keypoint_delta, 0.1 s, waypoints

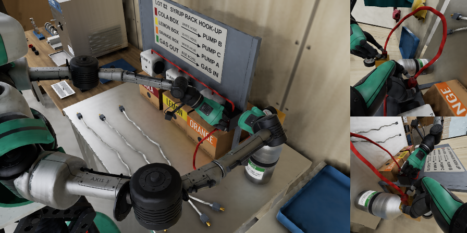R 256 627 616, 50 77 39, -62 0 79, 19, tips 15 23 124, 16 71 125, 6 43 74, -10 40 65, -22 40 59. L 161 707 734, 50 78 38, -61 1 80, 19, tips 15 -23 124, 15 -71 125, 6 -44 73, -10 -40 65, -22 -39 59. Base. Camera 944, -1 67 74, 100 1 0

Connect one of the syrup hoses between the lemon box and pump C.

R489477493498500504504500497t500500500i500500500m500501500r500500500l500500500 L479470486498499504503499497t499501499i500500500m501499500r500500500l500500501 B500500500
